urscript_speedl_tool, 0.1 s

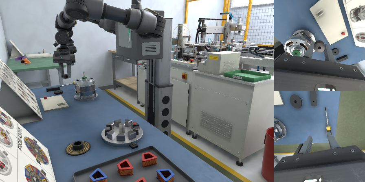R -467 217 1375, 0 100 -1, -64 1 77, 50. L -406 242 1090, -1 100 -1, -97 -1 26, 33. Base. Camera 390, 0 30 96, 100 1 0

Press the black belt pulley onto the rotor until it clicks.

speedl(in_tool([0.000, 0.000, 0.000, 0.00, 0.00, 0.00]), a=5) # right
rq_move(139) # right
speedl(in_tool([-0.105, -0.133, -0.121, 0.00, 0.00, 0.00]), a=5) # left
rq_move(254) # left
set_base([0.000, 0.000, 0.00])
